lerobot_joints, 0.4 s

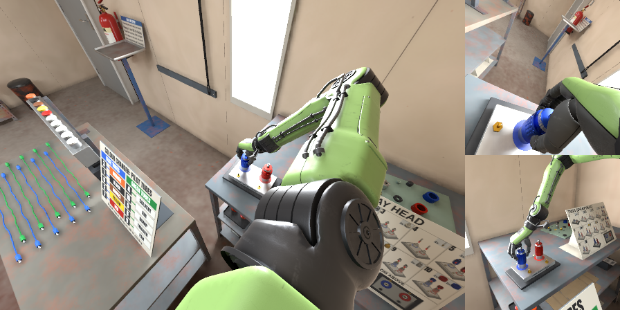R joints -55 93 99 -18 103, 369 -506 938, -1 -2 -100, 97 -23 0, 37, tips 14 19 124, 24 70 125, 6 71 125, -10 42 57. Torso joints 836. Base. Head -52 50. Camera 96 -60 1587, 40 -51 -77, -79 -61 0
{"j1.pos": -54.7, "j2.pos": 93.2, "j3.pos": 99.0, "j4.pos": -17.9, "j5.pos": 103.5, "grip.pos": 38, "thumb_x.pos": 14.2, "thumb_y.pos": 19.0, "thumb_z.pos": 123.8, "index_x.pos": 24.0, "index_y.pos": 70.0, "index_z.pos": 125.2, "middle_x.pos": 5.7, "middle_y.pos": 71.0, "middle_z.pos": 124.7, "ring_x.pos": -10.0, "ring_y.pos": 41.6, "ring_z.pos": 56.7, "t1.pos": 836.3, "forward.pos": 0.0, "left.pos": 0.0, "turn_left.pos": 0.0, "pan.pos": -52.1, "tilt.pos": 50.0}

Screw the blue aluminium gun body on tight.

{"j1.pos": -59.1, "j2.pos": 98.5, "j3.pos": 102.8, "j4.pos": -29.2, "j5.pos": 122.1, "grip.pos": 22, "thumb_x.pos": 17.5, "thumb_y.pos": 35.9, "thumb_z.pos": 120.3, "index_x.pos": 23.0, "index_y.pos": 62.5, "index_z.pos": 123.5, "middle_x.pos": 5.6, "middle_y.pos": 63.4, "middle_z.pos": 122.8, "ring_x.pos": -10.0, "ring_y.pos": 42.6, "ring_z.pos": 55.7, "t1.pos": 836.1, "forward.pos": 0.0, "left.pos": 0.0, "turn_left.pos": 0.0, "pan.pos": -52.1, "tilt.pos": 50.0}
